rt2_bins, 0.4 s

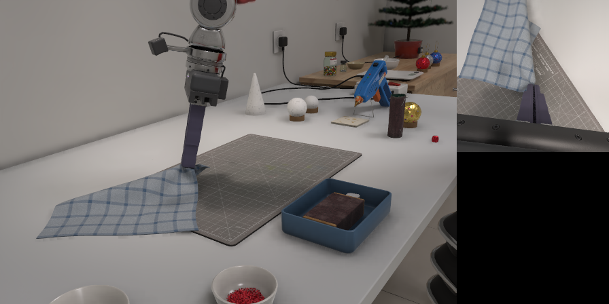R 776 -79 50, 23 1 -97, 4 -100 0, 2. Camera 770 669 314, -9 -94 -32, -99 11 -5

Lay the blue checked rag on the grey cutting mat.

0 81 92 117 129 132 139 255
